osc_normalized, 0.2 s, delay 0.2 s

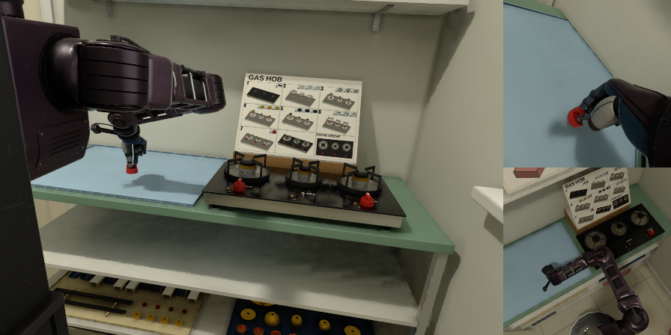R 511 68 71, 0 0 -100, 97 23 0, 5, tips 12 30 104, 19 47 106, 4 47 105, -8 34 49, -18 33 44. Base. Camera -394 -438 417, 94 13 -33, 15 -99 6

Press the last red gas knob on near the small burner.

[-0.048, -0.173, 0.076, 0.002, -0.004, 0.204, 1.00, 0.000, 0.000, 0.000, 0.000, 0.000, 0.000, 0.000, 0.000, 0.000, 0.000, 0.000, 0.000, 0.000, 0.000, 0.000, 0.000, 0.000, 0.000]
